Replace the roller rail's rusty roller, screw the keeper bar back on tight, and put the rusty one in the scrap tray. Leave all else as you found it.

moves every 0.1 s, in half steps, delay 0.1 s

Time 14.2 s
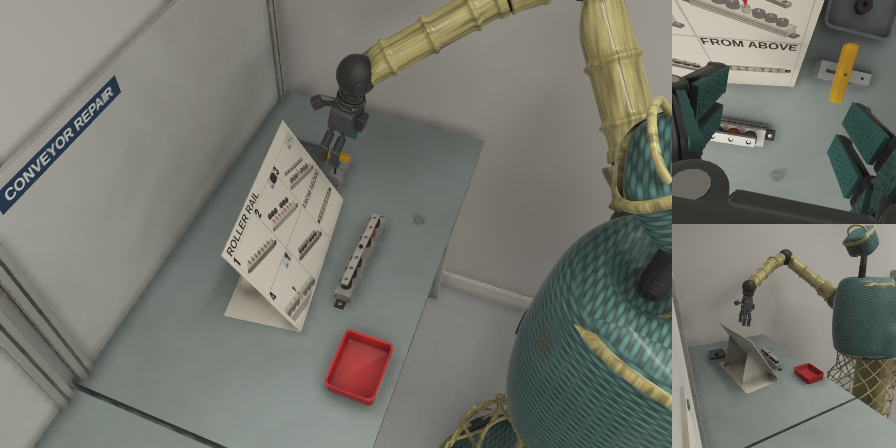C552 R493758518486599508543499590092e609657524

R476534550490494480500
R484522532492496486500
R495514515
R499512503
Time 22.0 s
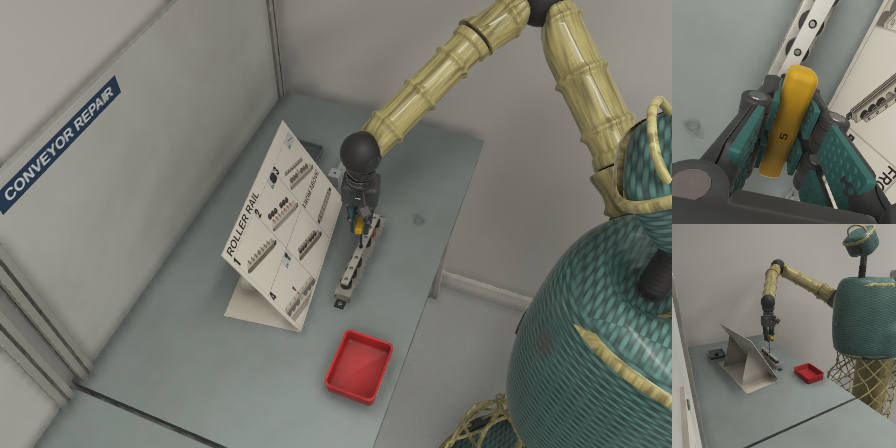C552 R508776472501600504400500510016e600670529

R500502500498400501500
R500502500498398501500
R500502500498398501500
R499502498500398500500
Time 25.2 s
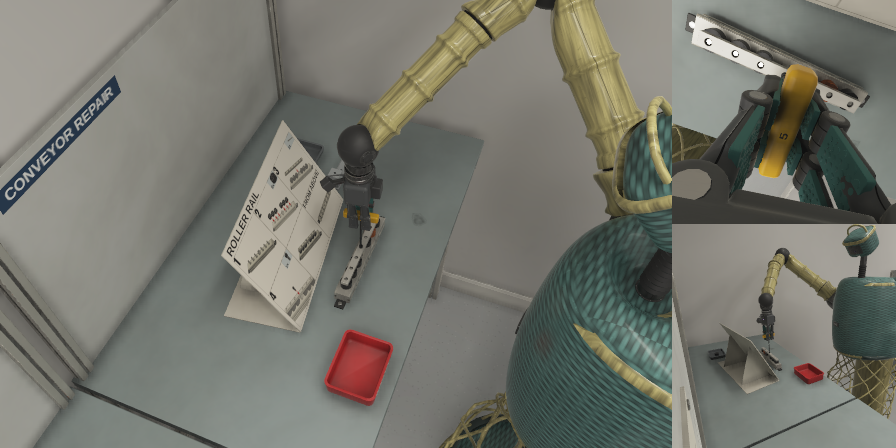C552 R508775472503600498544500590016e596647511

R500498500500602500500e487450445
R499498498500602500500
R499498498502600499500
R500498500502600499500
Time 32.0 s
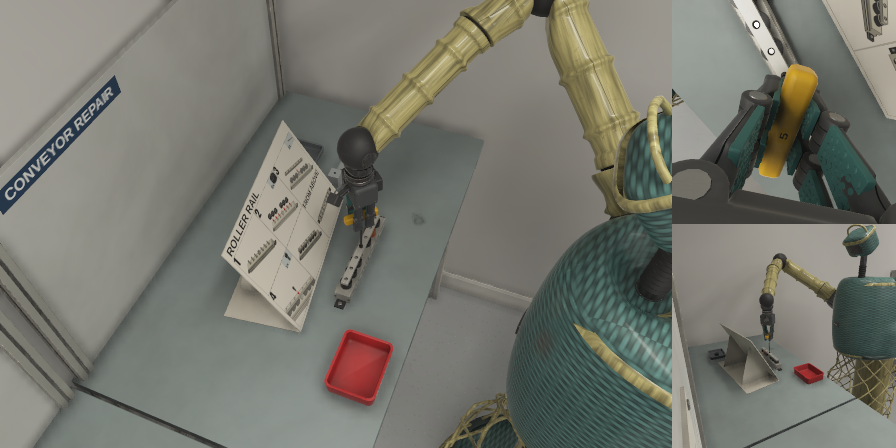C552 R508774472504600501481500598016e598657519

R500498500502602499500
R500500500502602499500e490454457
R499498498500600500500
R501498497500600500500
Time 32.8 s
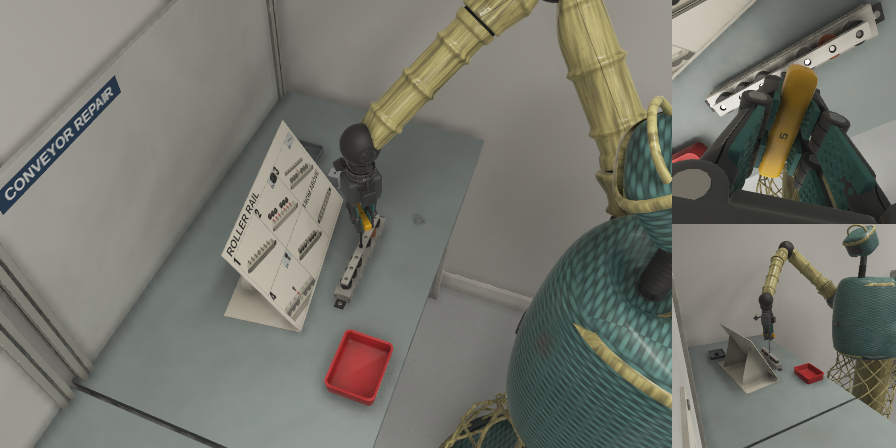C552 R508774472501600497598500519016e594637498

R500500500502586499500
R501500502502560499500
R500500500500526500500
R500502500
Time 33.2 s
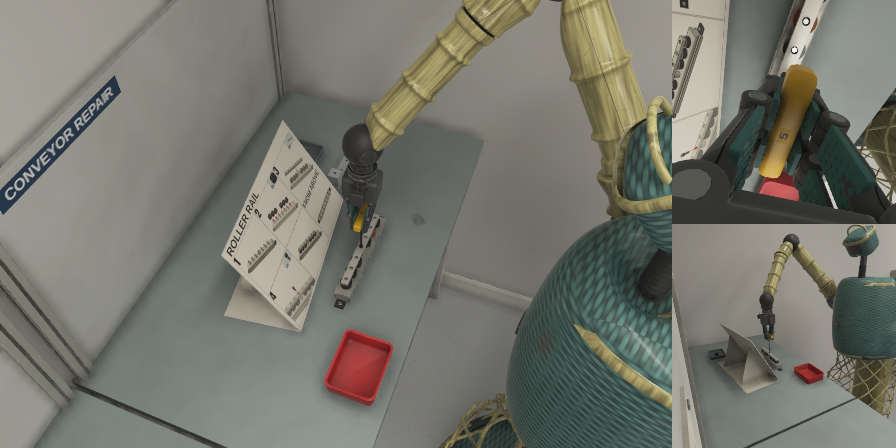C552 R508775472499600497594500467016e591631489

R501504502500500500500
R500506500
R499510498
R499510498
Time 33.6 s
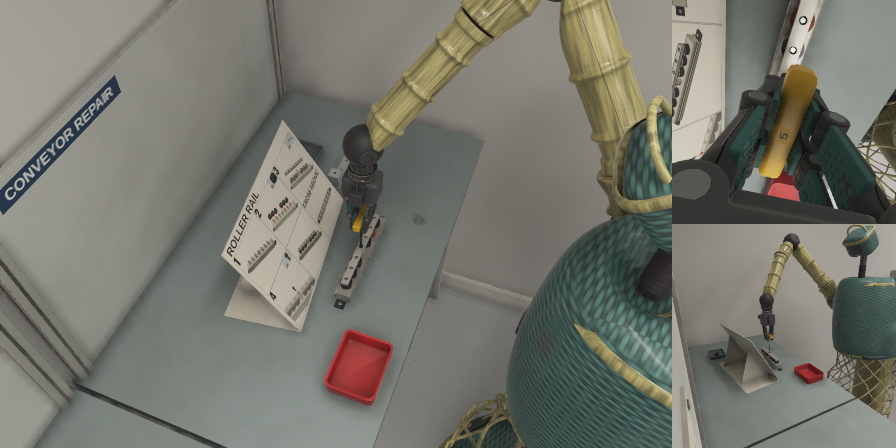C552 R508775472499600497594500465016e590631489

hold
hold
R500502500500476500500e504508516
R500502500500448500500
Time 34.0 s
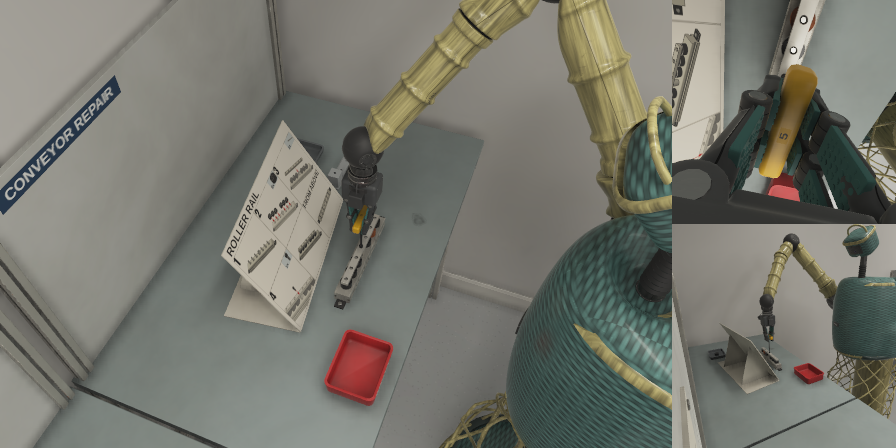C552 R508776472499600497594500467016e590632489

R500502500498422501500
R500502500498404501500
R500502500498396501500e521552571
R500502500497394499500
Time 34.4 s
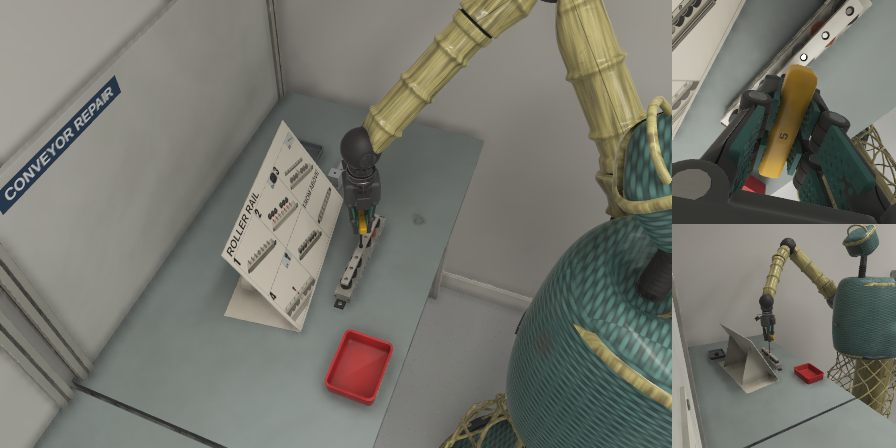C552 R508776472501600498596499529016e593641503

R500502500497394499500
R500502500496396501500e514550554
R502502499496396501500
R500502500498396501500
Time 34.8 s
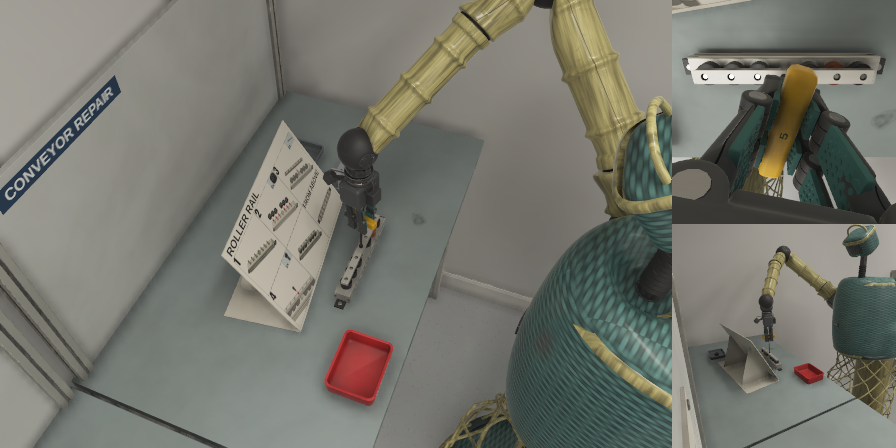C552 R508776472503600499546499589016e596652514

R499502498497394499500
R500502500497396499500
R502502499498396501500
R501502497498396501500
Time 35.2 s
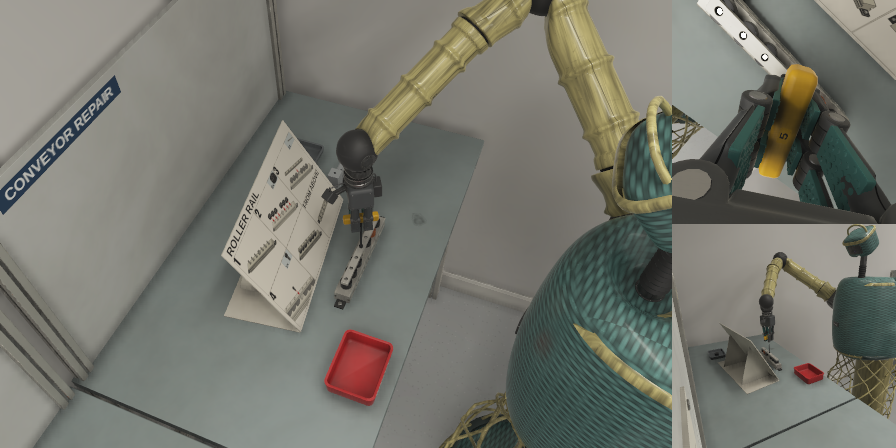C552 R508776472503600501468500595016e598661522

R499502498500396500500
R499502498499396498500
R500502500497396499500
R502502499498394501500
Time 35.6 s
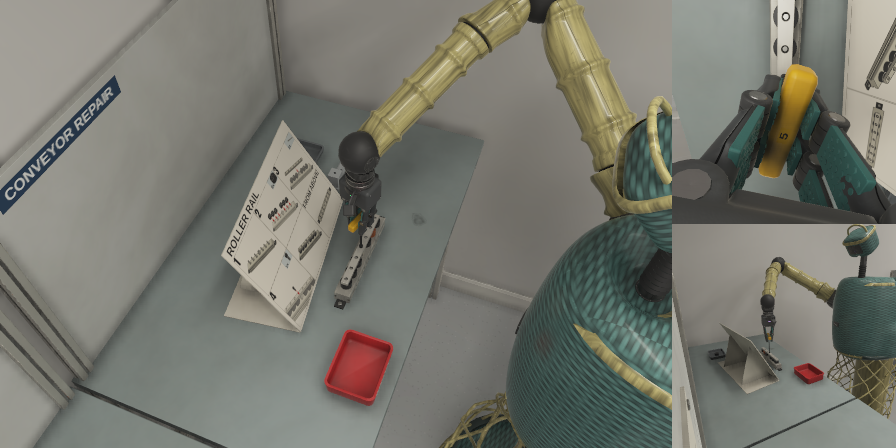C552 R508776472502600504410500543016e599669528

R502504499498394501500
R499504498500396500500
R499504498499396498500
R499504498499396498500
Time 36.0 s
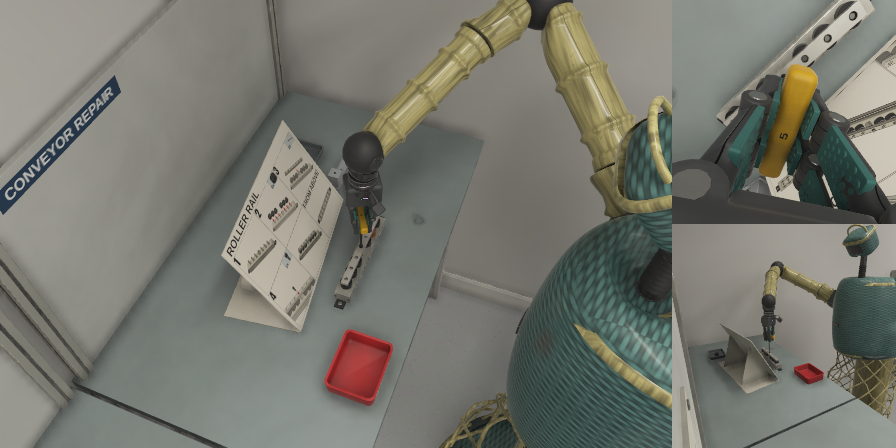C552 R508776472499600504403500475016e601674531

R502504499498398501500
R502504499498400501500
R500504500498400501500
R499504498500400500500
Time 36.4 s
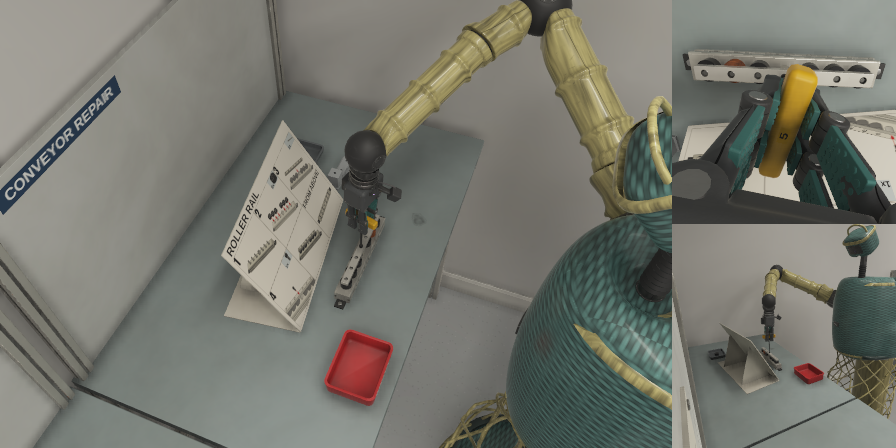C552 R508776472496600502458500409016e604682536

R499504498500410500500
R499502498498424501500
R500496500498456501500
R501488497500492500500
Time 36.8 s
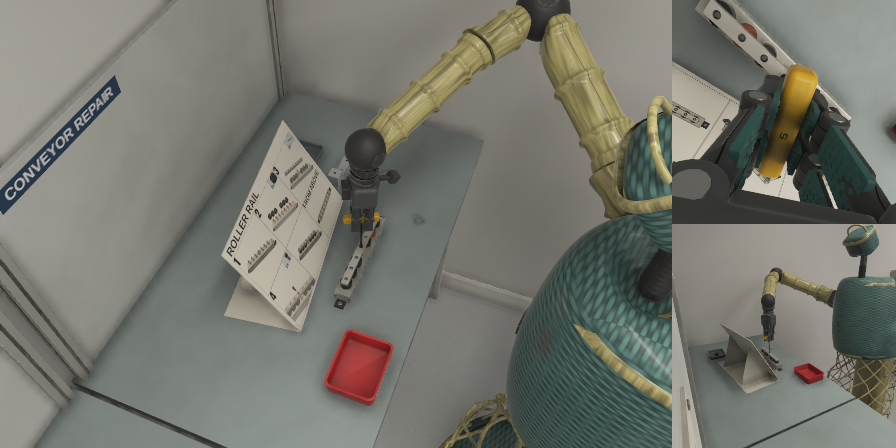C552 R508776472497600499518500402016e605686537

R499486498500524500500
R499490498500548500500
R499496498500570500500
R499500498502588499500
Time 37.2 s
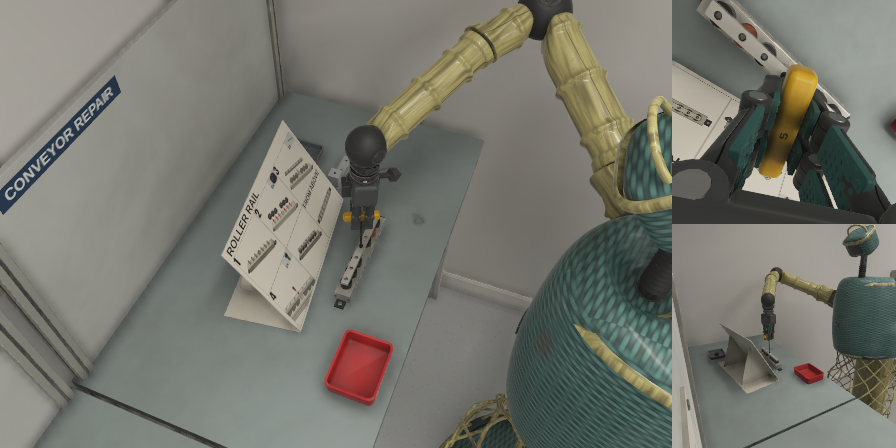C552 R508774472496600500494500400016e605682536

R499500498501596497500
R499498498500600500500
R500498500500602500500
R500498500500602500500
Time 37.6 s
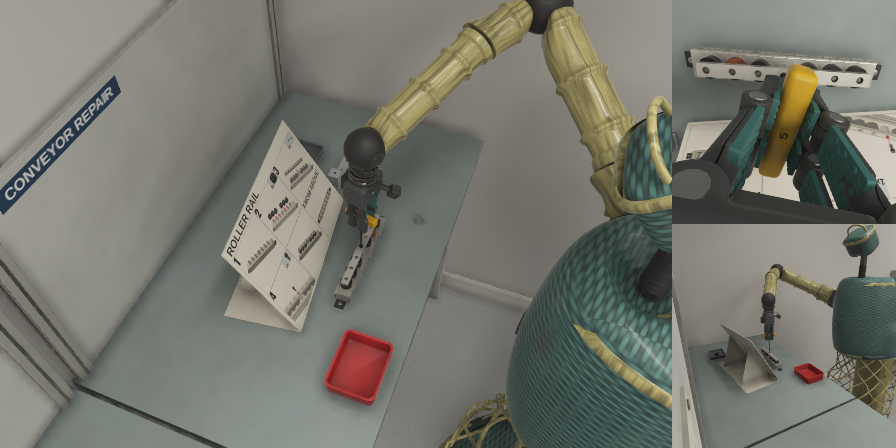C552 R508774472497600502428500431016e603675532

R500498500502602499500e489474483
R499500498502602499500
R499500498500602500500
R500498500500602500500
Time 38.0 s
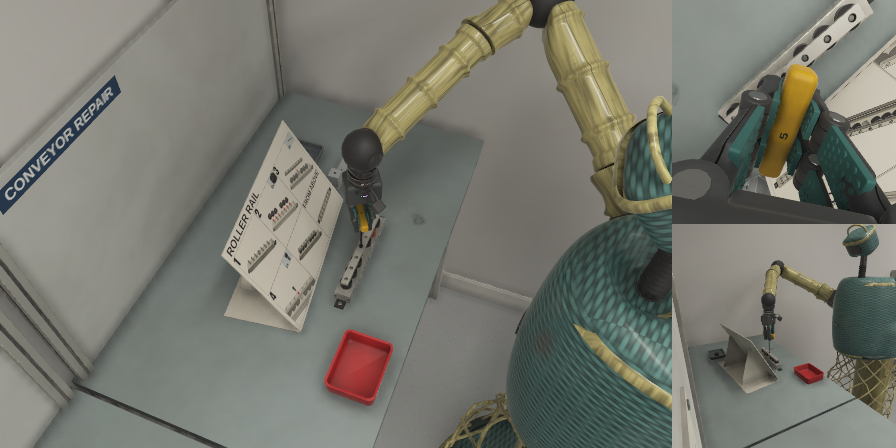C552 R508774472500600504400500502016e601669528

R501498502500602500500
R500498500500602500500
R500500500502602499500
R500500500502602499500
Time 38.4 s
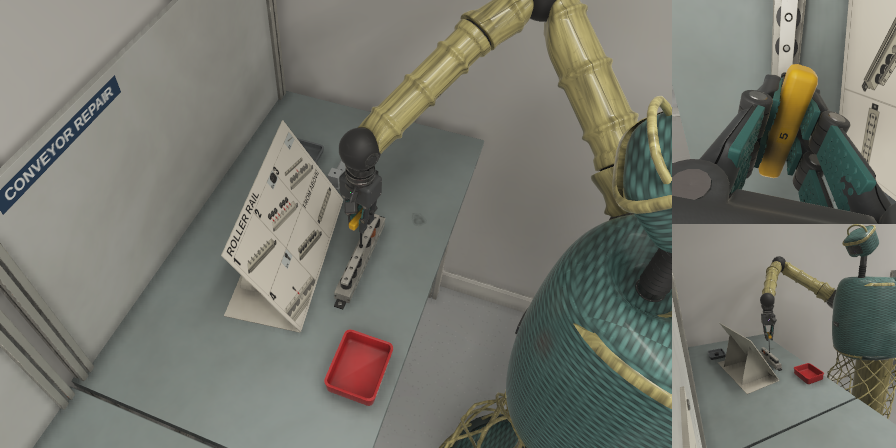C552 R508774472502600503424500565016e600664525

R500498500500602500500
R500498500500602500500
R502498499500600500500
R499498498502600499500e491454461
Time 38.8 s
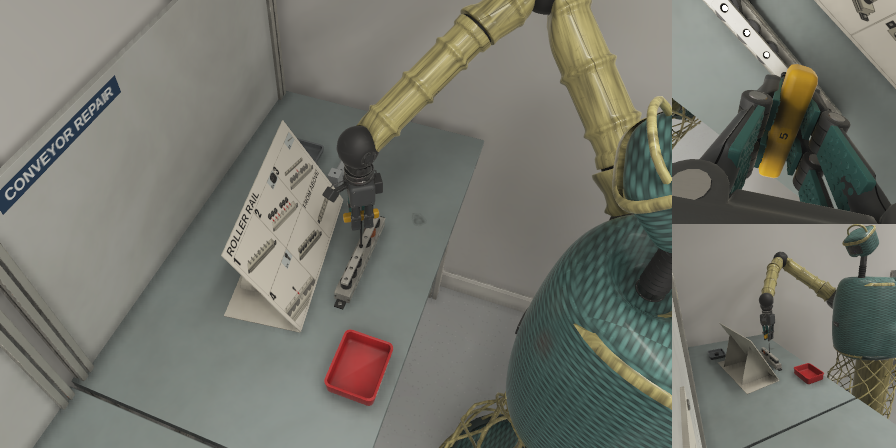C552 R508774472504600500502500600016e598654517

R499498498502602499500
R499500498500602500500
R500500500500602500500
R503498501502602499500e488448440
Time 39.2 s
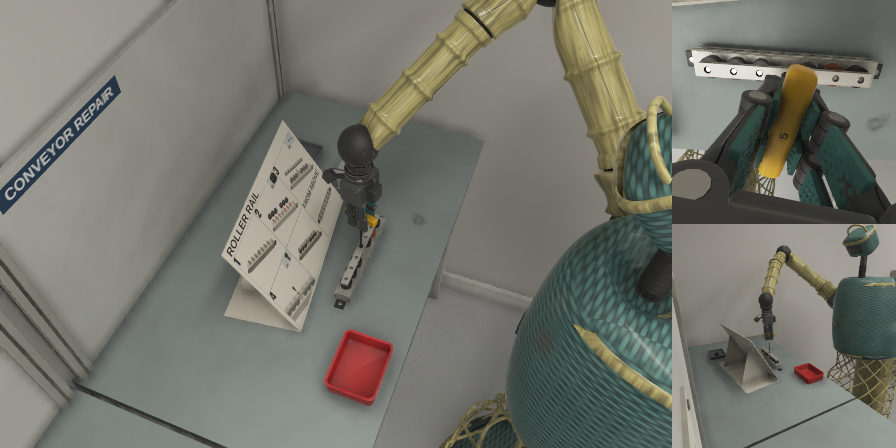C552 R508774472503600497572500569016e596644507

R501498497502602499500
R499498496500602500500
R499498498500594500500
R501498502500586500500
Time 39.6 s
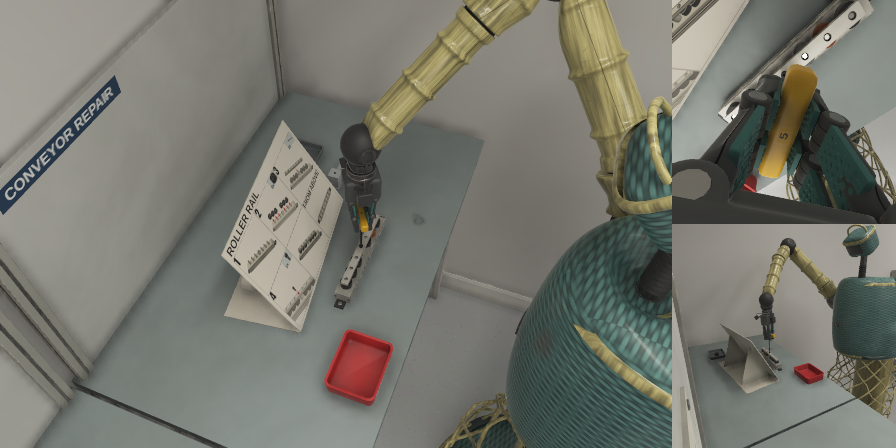C552 R508774471500600496600500498016e592634493

R500500500502558499500e490482469
R499502498502522499500
Re500508511
R501504502
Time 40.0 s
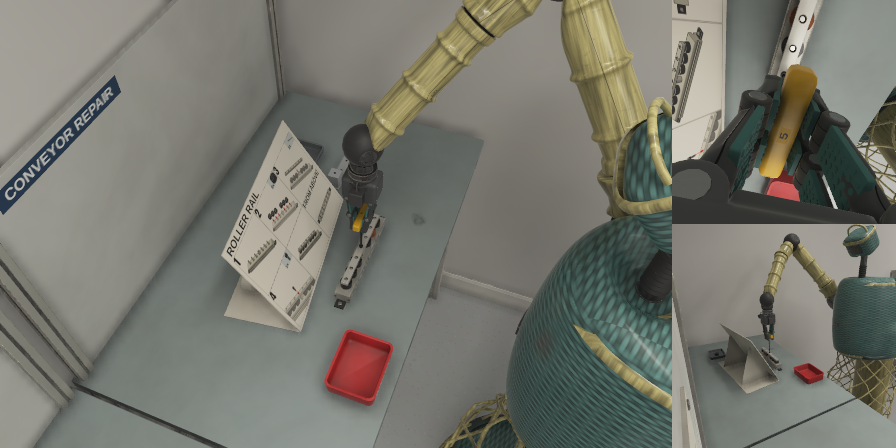C552 R508774472499600497594500465016e591632489

R500506500
R499508498500500500500
R499508498
hold
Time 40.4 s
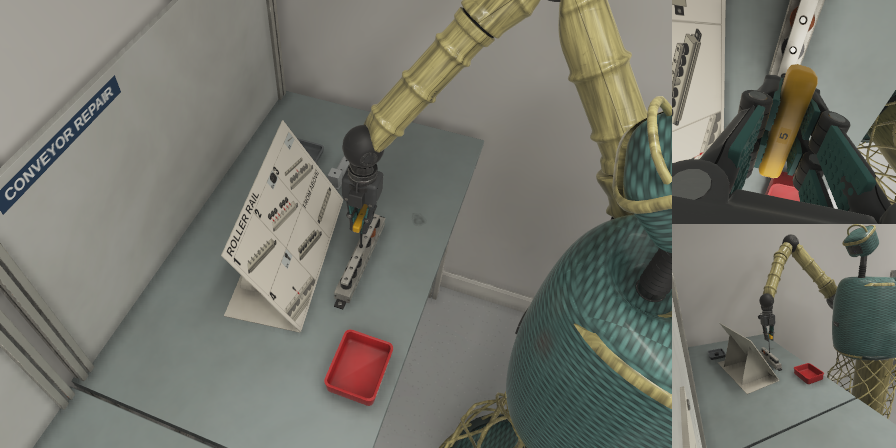C552 R508776472499600497594500465016e590633491

hold
R500502500500476500500
R500502500500446500500
R500502500497422499500
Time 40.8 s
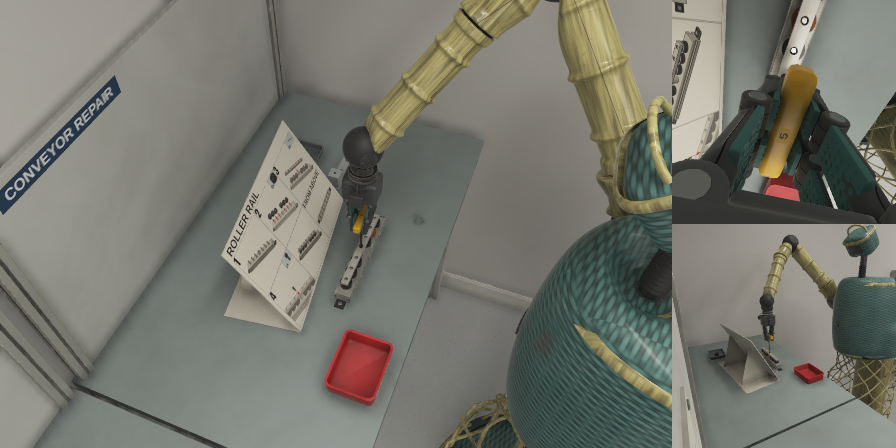C552 R508776472500600498597500477016e591635495

R500502500497404499500
R500502500498396501500
R502502499496396501500e517552562
R500502500496396501500
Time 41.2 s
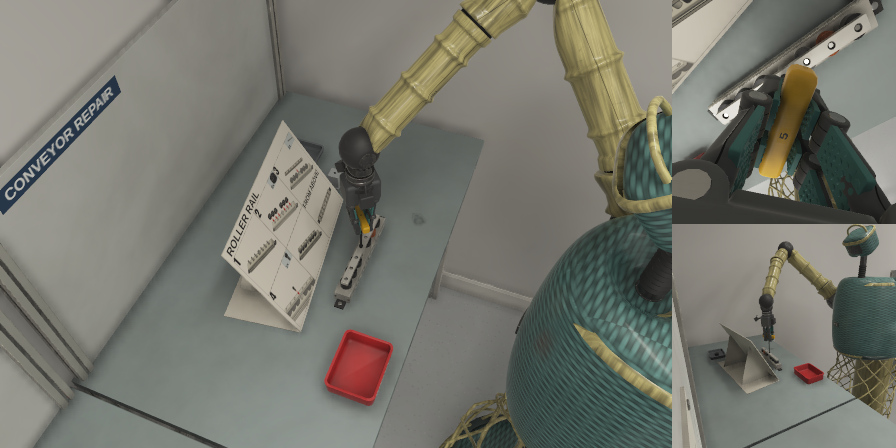C552 R508776472502600498592499539016e594643505

R500502500497396499500
R500502500497396499500
R502504499498396501500
R502504499498396501500
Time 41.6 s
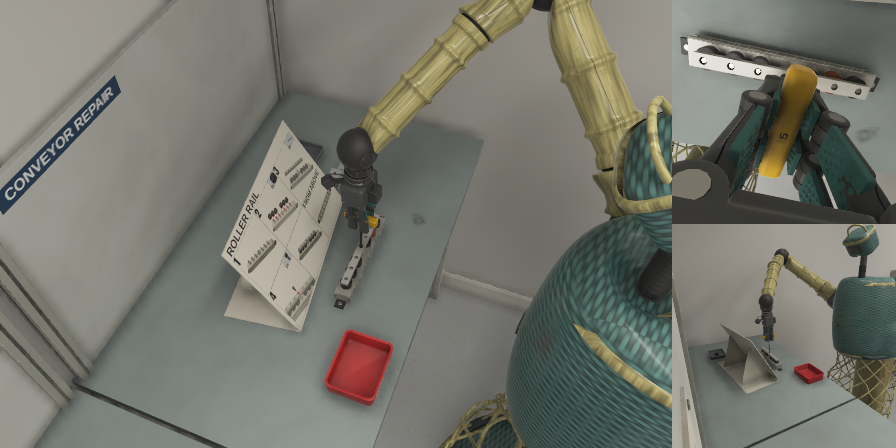C552 R508776472504600500527499596016e597656518

R500504500497396499500
R500504500497396499500
R500504500498396501500
R502504499498396501500
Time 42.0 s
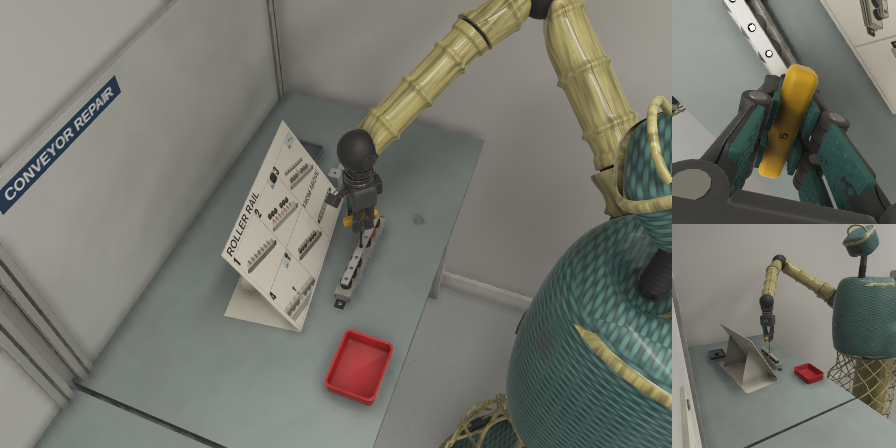C552 R508776472503600502450500586016e599665525

R499504498500396500500
R499504498499396498500
R500504500497396499500
R502504499498396501500
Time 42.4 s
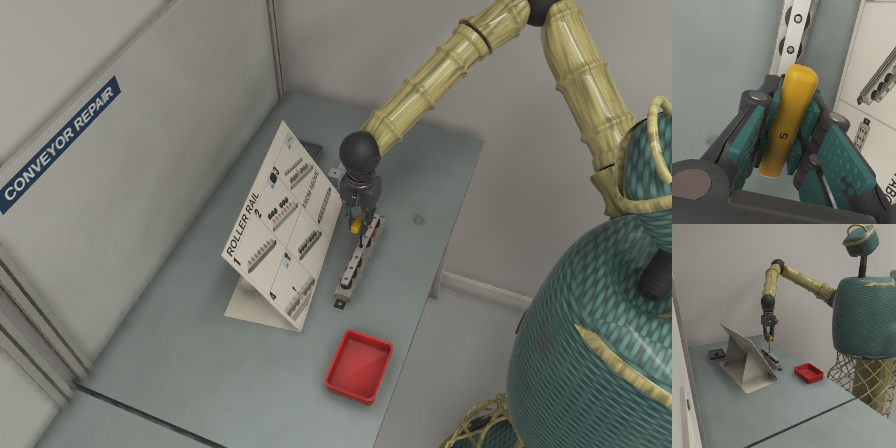C552 R508776472501600504403500524016e600672530

R502504499498396501500
R499504498500398500500
R499504498500400500500
R499504498498402501500
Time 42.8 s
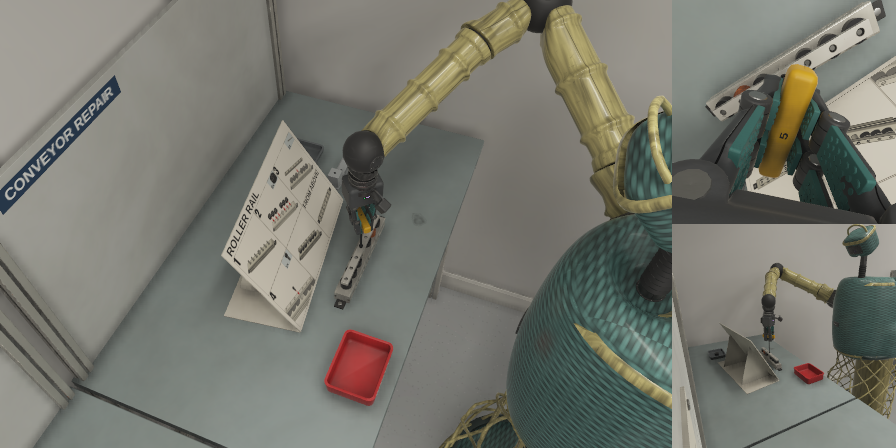C552 R508776472498600503415500448016e602678533

R502504499498402501500
R502504499498400501500
R499504498500400500500
R499504498500410500500
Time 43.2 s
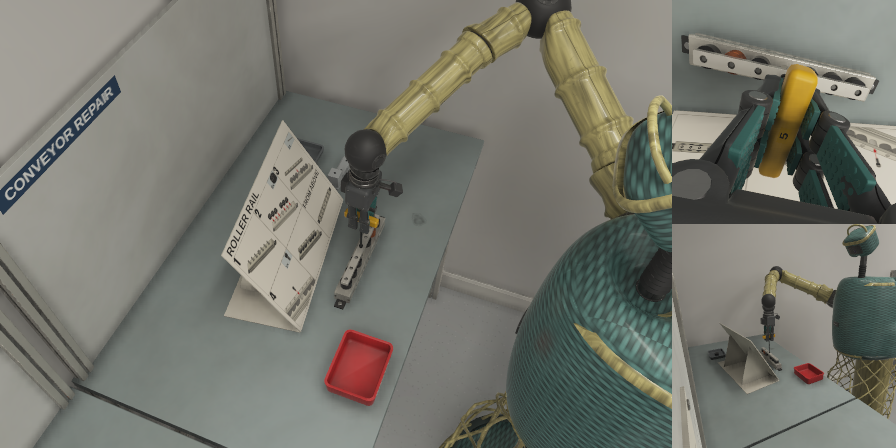C552 R508776472497600501474500403016e604684537

R499504498498422501500
R502498499498452501500
R501490497500488500500
R499486498500522500500
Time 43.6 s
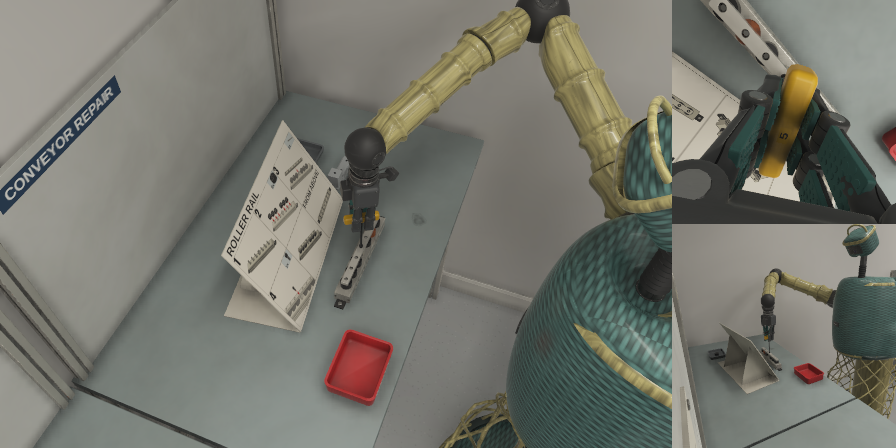C552 R508776472497600499520500402016e605686538

R499488498500548500500
R499496498500568500500
R499500498500586500500
R499500498499596498500
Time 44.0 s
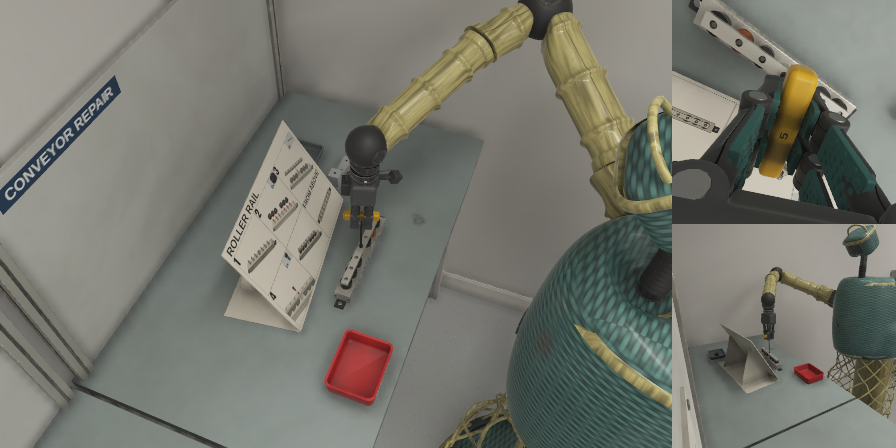C552 R508774472496600501479500402016e605681536

R499498498501600497500e491478488
R500498500502600499500
R500500500502602499500
R500498500500602500500
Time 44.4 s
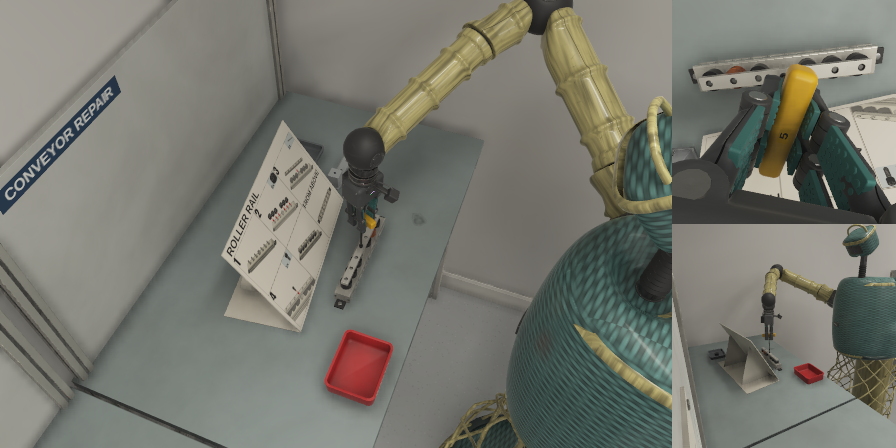C552 R508774472498600503417500444016e603676532

R499498498500602500500
R500498500500602500500
R500500500502602499500
R498498501502602499500
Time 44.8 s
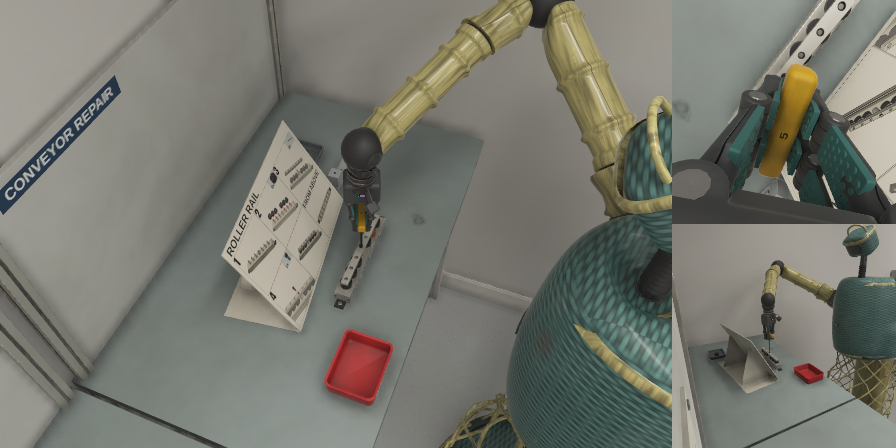C552 R508774472501600503402500520016e601669528

R500498500500602500500
R500500500500602500500
R500500500502602499500
R499498498502602499500
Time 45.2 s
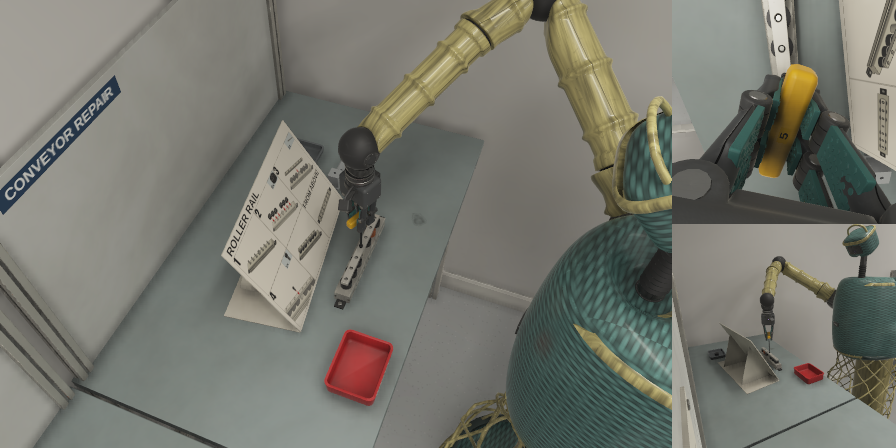C552 R508774472503600502445500583016e599662523

R501498497500602500500
R502498499500600500500
R501498502502600499500
R500500500502602499500
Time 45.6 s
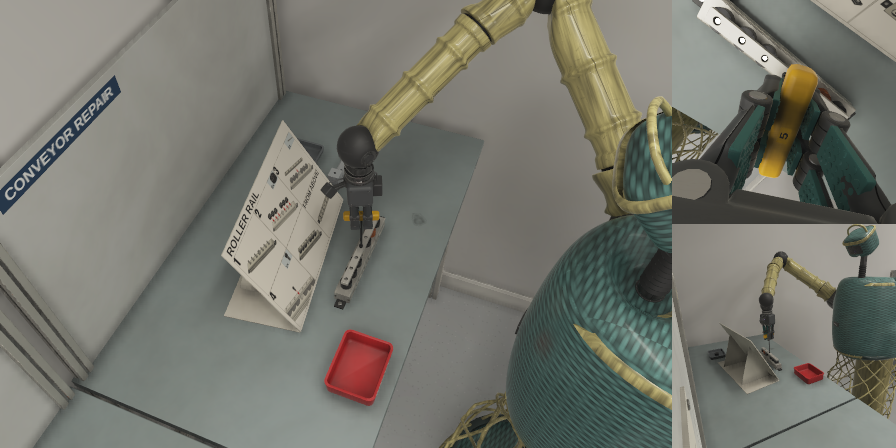C552 R508774472504600499519500598016e598653517

R499498498500602500500
R501498497500602500500e492450452
R502498499502602499500
R499498498502602499500
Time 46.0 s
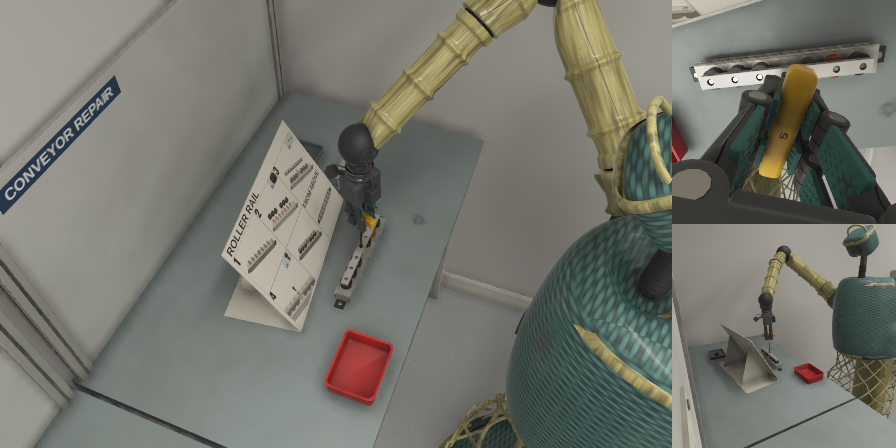C552 R508774472502600497583500555016e596643506

R499498498502602499500
R500500500500596500500
R500498500500586500500
R500500500502560499500
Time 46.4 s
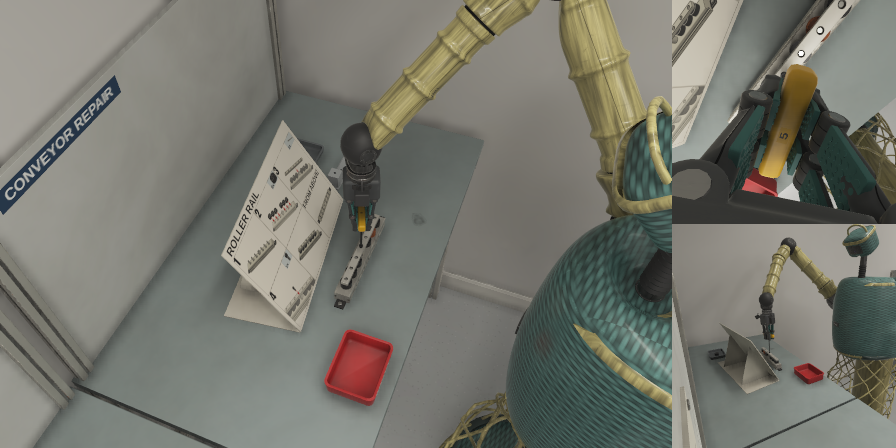C552 R508774472500600496599500483016e593633493

R499502498502526499500
R499502498
R500502500
R500506500
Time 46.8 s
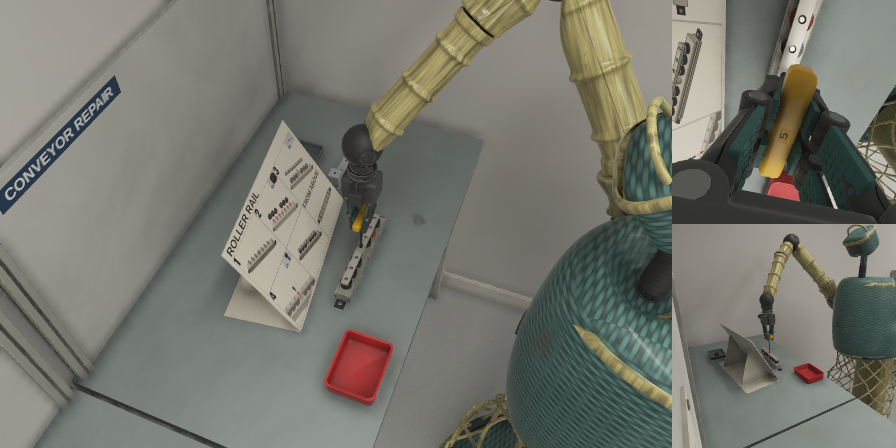C552 R508775472500600497594499465016e591632490

R500510500
R499508498
hold
hold
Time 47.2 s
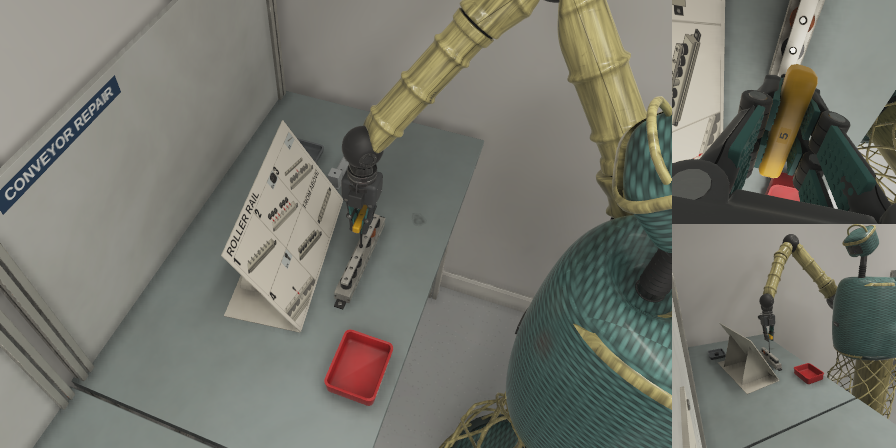C552 R508776472500600497594500465016e590632490

R500502500498476501500
R500502500498448501500
R500502500497422499500e516538558
R500502500497404499500
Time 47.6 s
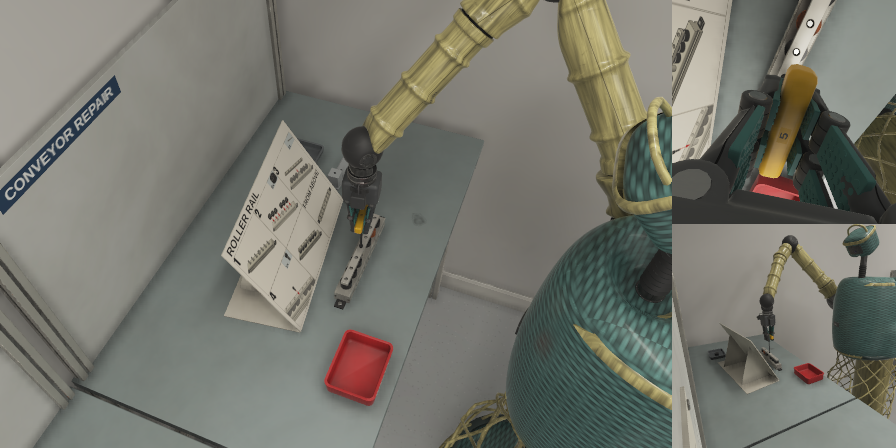C552 R508776472500600498600499491016e592637497

R500502500498396501500
R500502500498396501500
R500502500496396501500
R500502500496396500500
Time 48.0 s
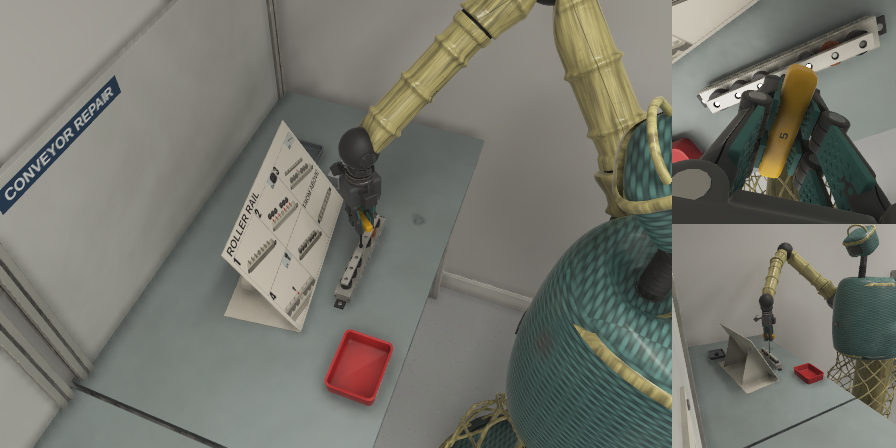C552 R508776472503600499577499564016e595648511

R500502500498396501500e511546545
R500504500498396501500
R500504500498396501500
R500504500498396501500
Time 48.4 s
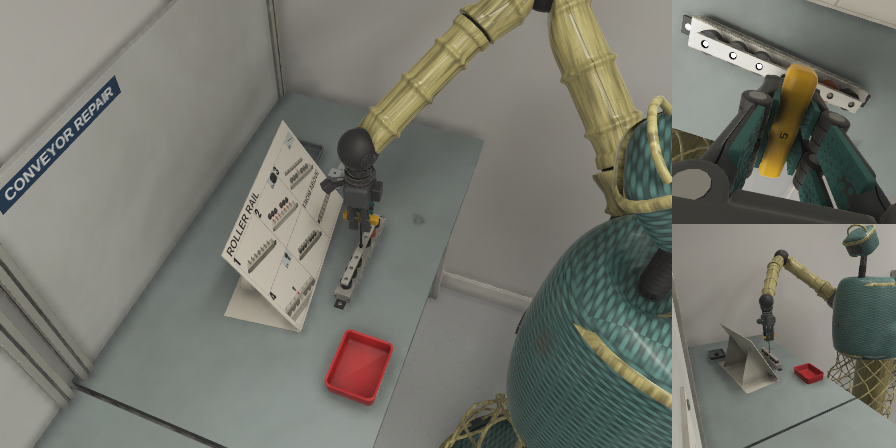C552 R508776472503600501517499598016e597655518

R500504500498396501500
R500504500500396500500
R499504498500396500500
R500504500498396501500
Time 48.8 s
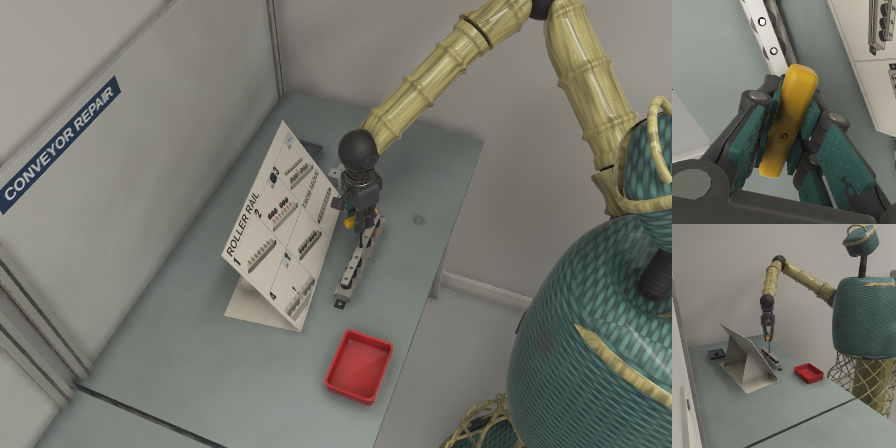C552 R508776472502600503434499575016e599666526

R500504500497396499500
R500504500498396501500
R499504498500396500500
R499504498500396500500
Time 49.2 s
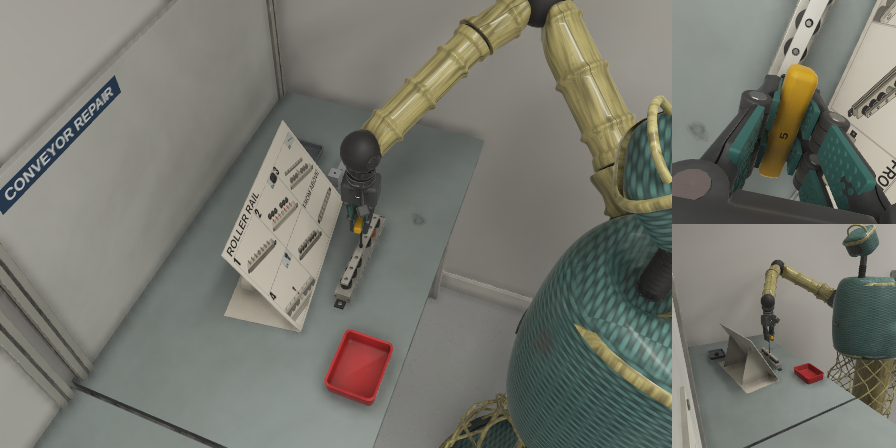C552 R508776472500600503401500515016e601671530

R500504500498396501500
R500504500498400501500
R502504499498402501500
R501504497500400500500
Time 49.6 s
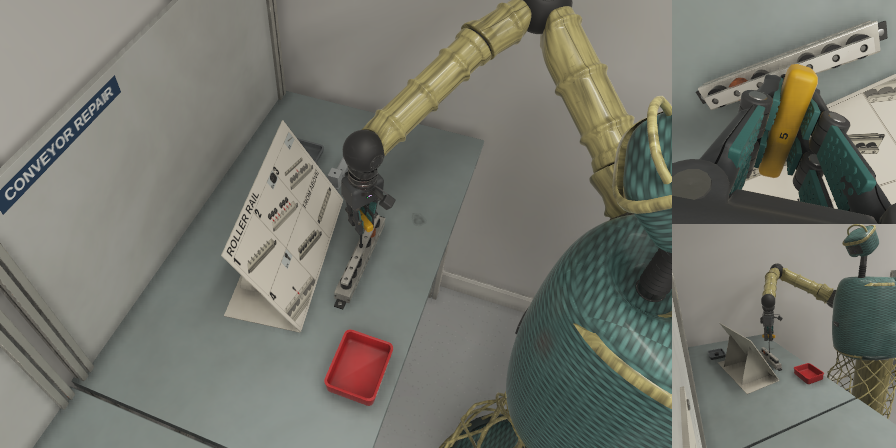C552 R508776472498600502426500433016e603679534

R499504498500400500500
R499504498498402501500
R500504500498408501500
R502504499498420501500
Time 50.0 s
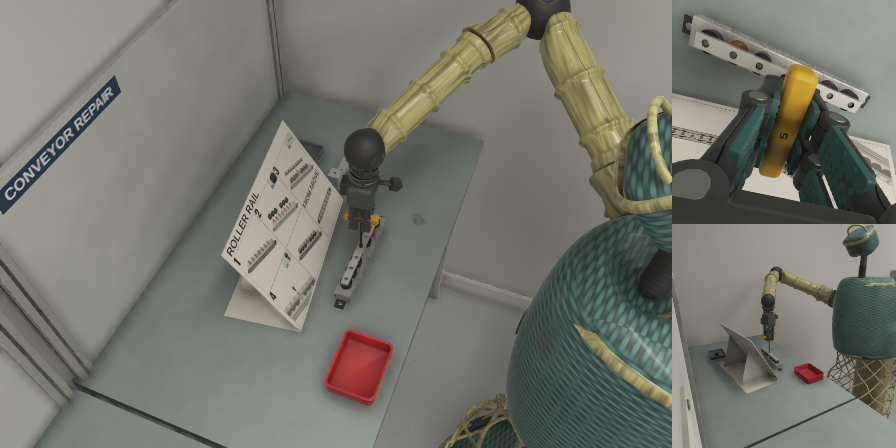C552 R508776472497600500491500400016e605685537

R501498497500452500500
R499490498500490500500
R499486498500522500500
R501488497500546500500
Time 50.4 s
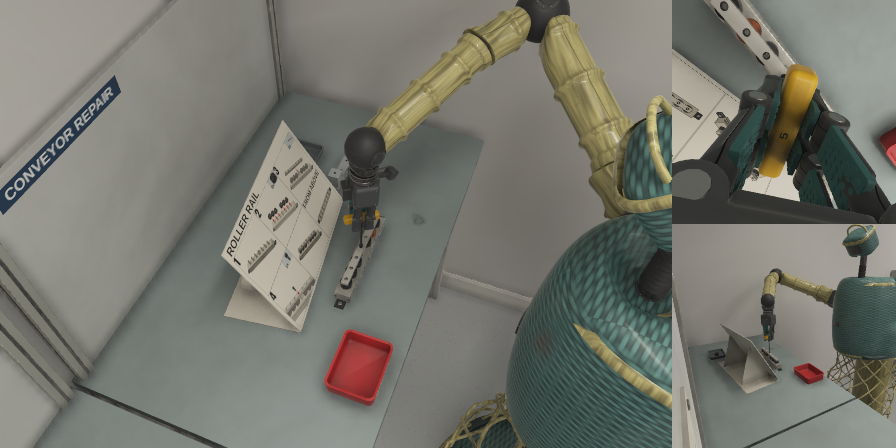C552 R508774472497600499516500401016e605685537

R501496497500568500500
R499500498500586500500
R497500499502596499500
R500498500502600499500
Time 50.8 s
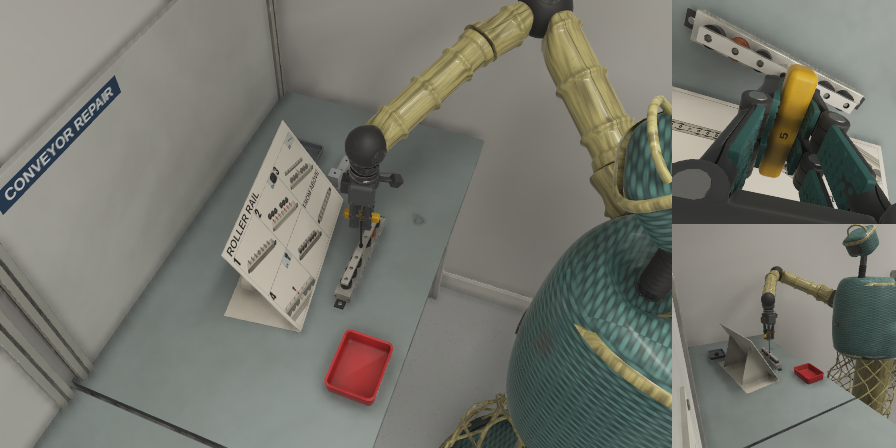C552 R508774472497600501461500408016e604679535

R500498500500602500500e493478488
R499498498500602500500
R500500500500602500500
R500500500500602500500
